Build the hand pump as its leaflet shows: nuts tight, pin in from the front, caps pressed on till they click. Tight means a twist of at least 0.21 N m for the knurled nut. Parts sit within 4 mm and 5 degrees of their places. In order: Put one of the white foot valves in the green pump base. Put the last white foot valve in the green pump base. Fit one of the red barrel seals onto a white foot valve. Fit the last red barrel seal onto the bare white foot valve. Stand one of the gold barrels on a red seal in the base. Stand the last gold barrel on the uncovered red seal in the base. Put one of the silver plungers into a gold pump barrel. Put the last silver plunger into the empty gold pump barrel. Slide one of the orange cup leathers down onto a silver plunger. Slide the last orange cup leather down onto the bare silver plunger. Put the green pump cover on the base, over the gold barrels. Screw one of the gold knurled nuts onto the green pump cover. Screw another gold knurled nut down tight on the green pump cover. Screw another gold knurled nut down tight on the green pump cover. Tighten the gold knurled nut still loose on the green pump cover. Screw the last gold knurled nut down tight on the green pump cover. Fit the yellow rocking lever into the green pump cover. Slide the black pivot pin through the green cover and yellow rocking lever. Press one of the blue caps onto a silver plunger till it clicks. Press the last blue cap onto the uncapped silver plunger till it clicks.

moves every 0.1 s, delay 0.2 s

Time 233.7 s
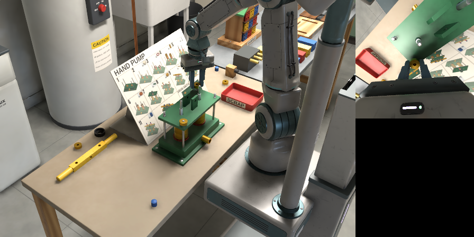C538 R513701557500600500406500466026e560590504

R500502500
R500504500
R499504500500499500500
R499504500500498500500
R500503500500497500500
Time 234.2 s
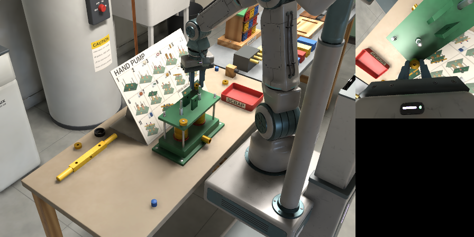C538 R513703557500600500406500465026e560590505

R500504500500497500500
R499503500500498500500
R499503500500498500500e502501505
R499503500500497500500
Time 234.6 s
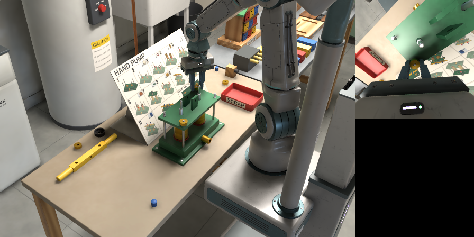C538 R513703557500600500408500462025e560590506

hold
hold
R499503500500522500506
R499503500500545500500
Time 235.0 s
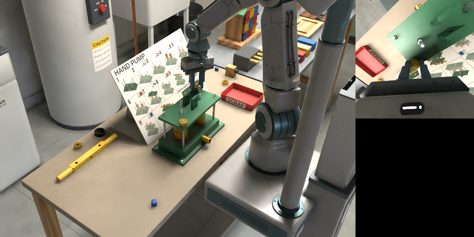C538 R513703557500600500408500461025e560590507

R499503500500556500500
R499503500500557500500
R499503501500558500500
R499502501500558500500
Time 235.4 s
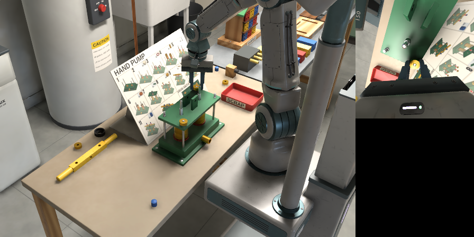C538 R513703557500600500407500538025e559590506

R499502500500558500500
R499502500500557500500
R500502500500557500500
R500501500500554500500
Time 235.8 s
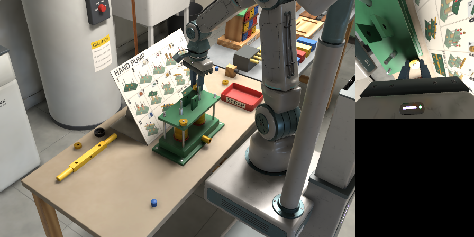C538 R513703557500600500455500589025e558590505

R500501500500536500500
hold
hold
hold
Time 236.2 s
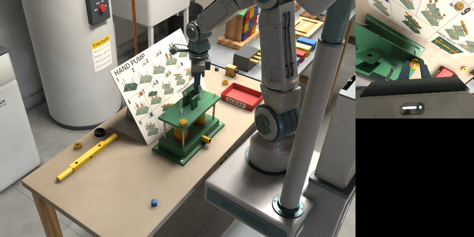C538 R513703557500600500504500600025e558590504

R500501500500521500500
R500501500500542500500
R499501500500552500500
R499502500500552500500
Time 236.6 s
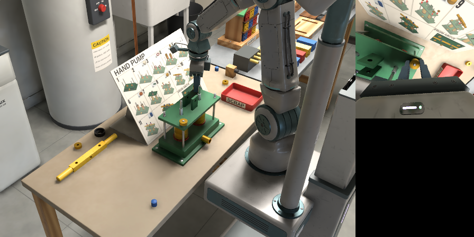C538 R513703557500600500541500591025e558590504

R499502500500552500500
R499502500500553500500
R499502500500553500500
R498502500500552500500
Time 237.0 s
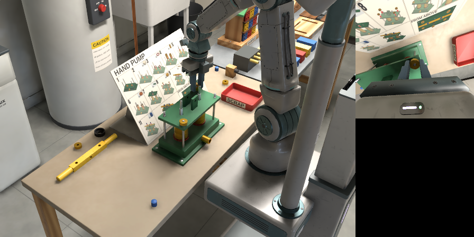C538 R513704557500600500592500539025e557590503

R498502500500552500500
R498502500500553500500
R498501500500553500500
R499501500500552500500
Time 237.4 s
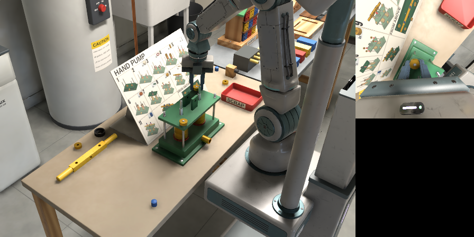C538 R513704556500600500594500466025e556590502

R499501500500552500500
R499501500500553500500
R499502500500553500500
R499502500500552500500
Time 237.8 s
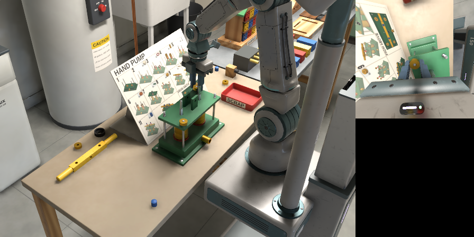C538 R513704556500600500546500411025e555590502

R499502500500552500500
R499502500500552500500
R499501500500553500500
R499501500500549500500
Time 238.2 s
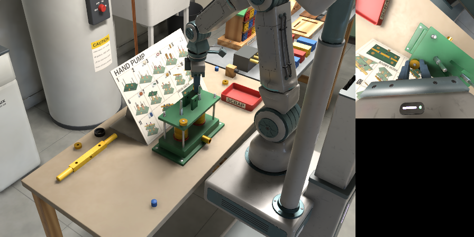C538 R513704556500600500474500403025e554590501

R499501500500532500500
hold
hold
R499501500500500500500
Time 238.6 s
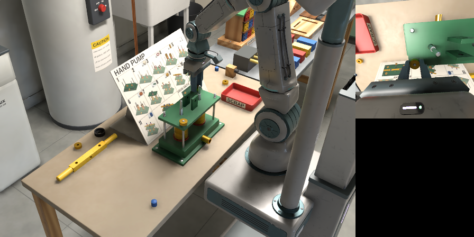C538 R513704557500600500440500420025e553590501

R499501500500500500515
R499501501500500500508
hold
hold
R501500500500496500500
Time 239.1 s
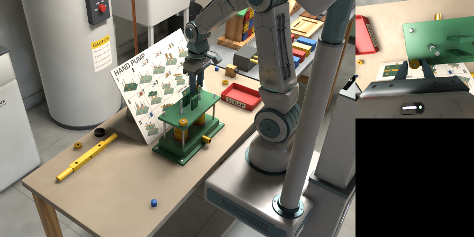C538 R513704557500600500440500420033e553590501

R501500500500477500500
R500501500500457500500
R500501500500445500500
R500501499500443500500
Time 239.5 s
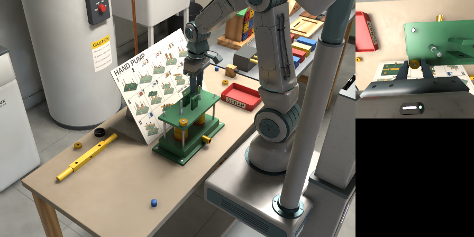C538 R513704557500600500467500405033e553590501

R500500500500443500500
R500499500500443500500
R500499500500443500500
R501500500500442500500
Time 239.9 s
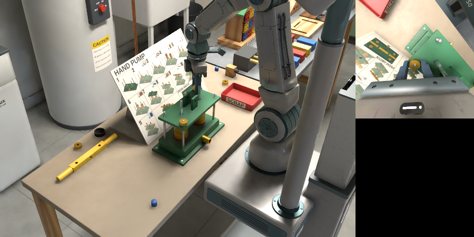C538 R513704557500600500538500407033e554590502

R501500500500442500500
R500500500500443500500
R500500500500443500500
R500500500500443500500
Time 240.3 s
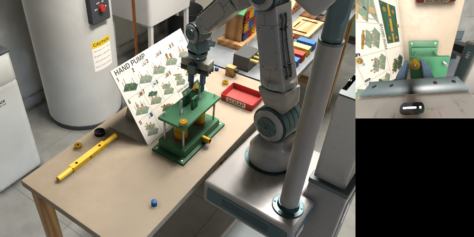C538 R513704557500600501594500465033e556590502

R500500500500443500500
R499500499500442500500
R500500500500442499500
R500500500500443499500
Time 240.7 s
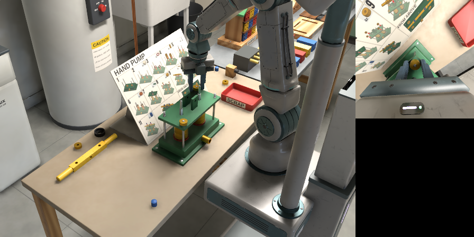C538 R513704557499600501590500545033e557590503

R500501500500443500500
R500501500500443500500
R501500500500443500500
R500499500500443500500
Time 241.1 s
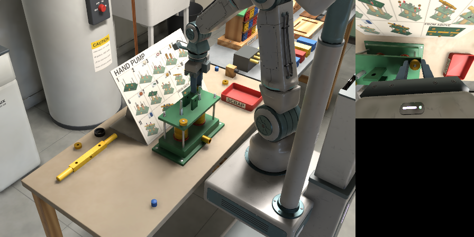C538 R513704557499600500528500596033e557590504

R500499500500443500500e505500504
R500500500500443500500
R501500501500443500500
R500500500500442500500
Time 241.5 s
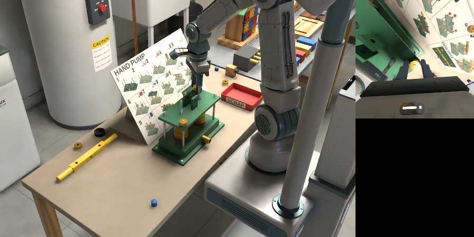C538 R513704556500600500449500586033e559590505

R500500500500442500500
R500500500500443500500
R500500500500443500500
R500500500500447500500
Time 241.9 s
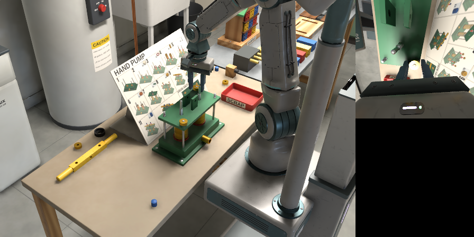C538 R513704557500600499402500521033e560590506

R500500501500466500500
R500500500500486500500
R500500500
hold
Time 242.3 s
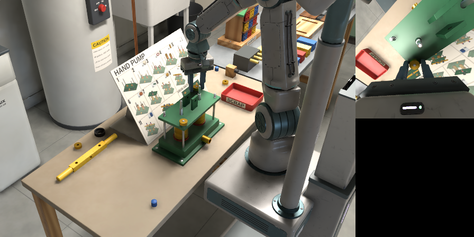C538 R513704557501600500408500460033e560591507

R500500500500501500494
hold
R500500500500500500494
hold
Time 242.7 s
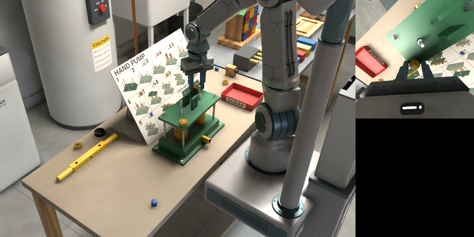C538 R513704557501600500408500461027e560591507

R500500499500504500494
R500500499500523500500
R500500499500544500500
R499500499500555500500
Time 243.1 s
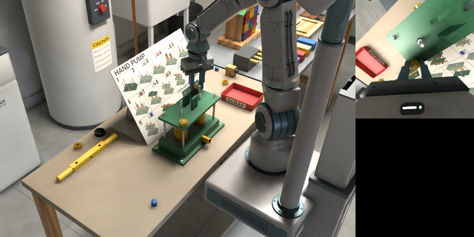C538 R513704557501600500406500465027e560590507

R499500499500557500500
R499500499500557500500
R499500499500558500500
R498500499500558500500
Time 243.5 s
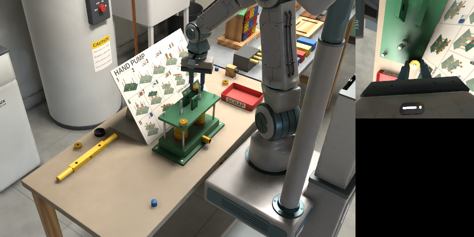C538 R513704557500600499413500549027e559590506

R498500500500558500500
R498500500500558500500
R498500500500558500500
R498500500500557500500
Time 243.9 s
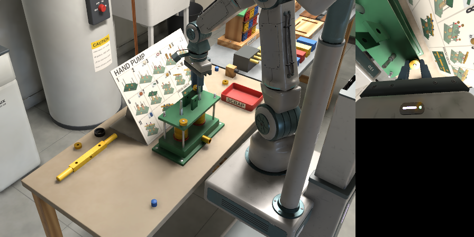C538 R513704557500600500477500597027e558590505

R498500500500557500500
R498500501501558501500
R498500501501558501500
R498500501500558500500
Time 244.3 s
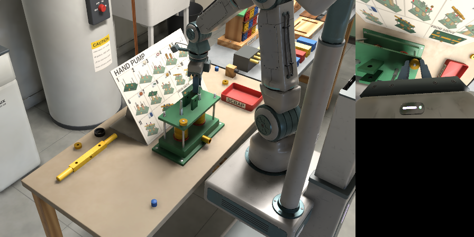C538 R513704557500600500555500583027e557590504

R499500501500558500500
R499500500500558500504
R499500500500557501500
R499500500500557501500
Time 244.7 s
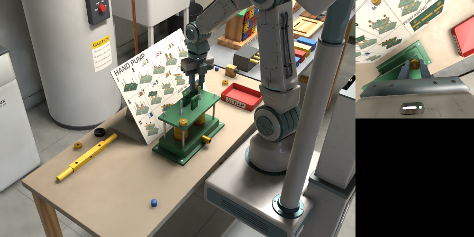C538 R513704557500600500597500525025e556590503

R499501500500557500500
R499501500500558500500
R499501500500558500500
R498500500501557500500
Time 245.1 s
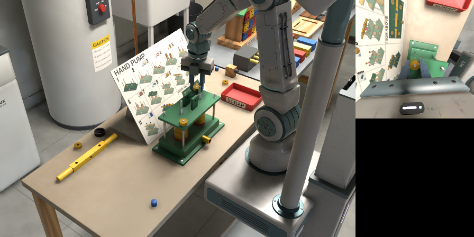C538 R513704557501600500585500447025e555590503

R498500499501557500500
R498500499500557500500
R498500500500557501500
R498500500500557501500
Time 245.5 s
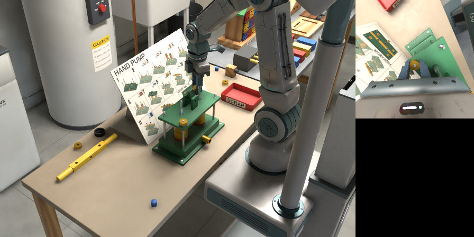C538 R514704557501600500508500400025e554590502

R498500500500554500500
R498500500501535500500
R498500500501514500500
hold
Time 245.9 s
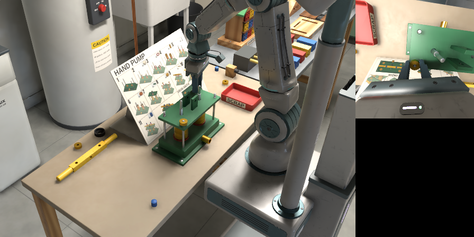C538 R513704556501600499442500419025e553590501

hold
hold
R498500501500499501514
R498500501500499501507
hold
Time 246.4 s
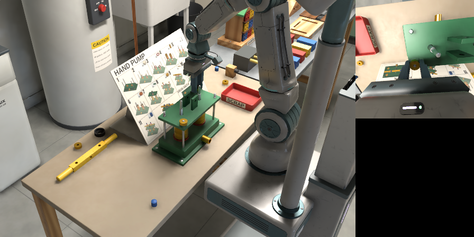C538 R513704556501600499440500420025e553590501

R501500500501500500500
R501500500501489500500
R500500500500468500500
R500500500500452500500
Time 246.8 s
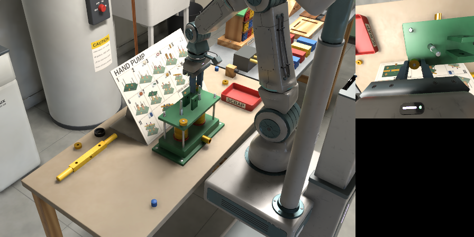C538 R513704556500600500441500419032e553590501

R500500500500447500500
R500499500500447500500
R500500501500447500500
R500500501500446500500
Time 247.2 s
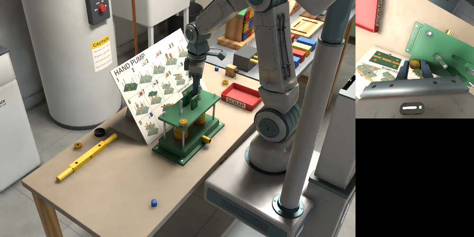C538 R513704556500600500503500400032e554590501

R500500500500446500500
R500500500500447500500
R500500500500447500500
R500500500500446500500
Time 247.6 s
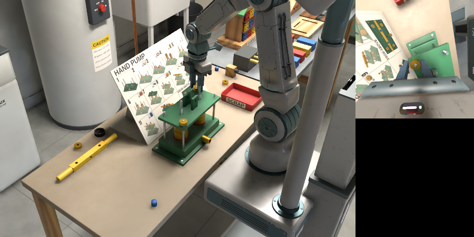C538 R513704557500600500572500431032e555590502

R500500500500446500500
R500500500500447500500
R500500500500447500500
R500500500500446500500
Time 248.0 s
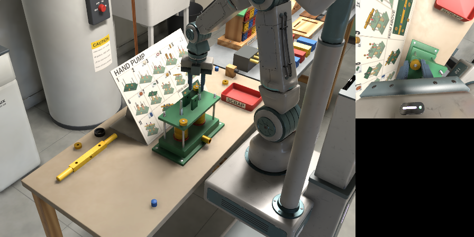C538 R513705557500600500600500510032e556590503

R500500499500446500500
R500500500500447500500
R500500500500447500500e505500504
R500500500500446500500
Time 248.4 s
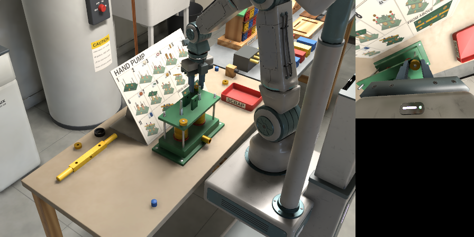C538 R513705557499600500572501570032e556590504

R500499500501446500500
R500499500501447500500
R500500500500447500500
R500500500500447500500
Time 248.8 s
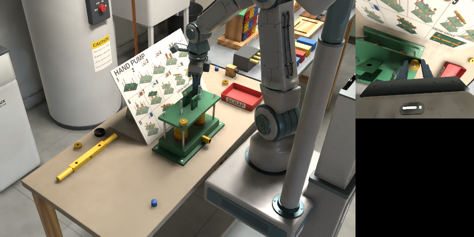C538 R513704557499600500493500600032e558590505

R500500500500446500500
R500500500500446500500
R500501500500447500500
R500501501500447500500
